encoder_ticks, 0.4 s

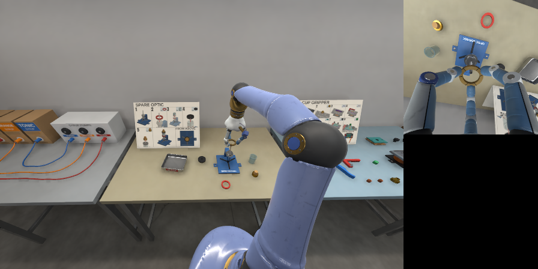R joints 33 24 44 82 -17 80 -62, 531 -17 1042, 0 0 -100, 29 96 0, 40, tips 0 -28 147, 26 15 147, -23 14 147. Torso joints 456. Base. Camera 26 149 1492, 78 -2 -63, -3 -100 0
2425,2324,2546,2980,1856,2963,1338,40,0,-28,147,26,15,147,-23,14,147,456,0,0,2048

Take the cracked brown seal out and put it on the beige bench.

2456,2258,2565,3059,1892,2875,1338,25,0,-18,144,15,8,143,-13,8,143,456,0,0,2048
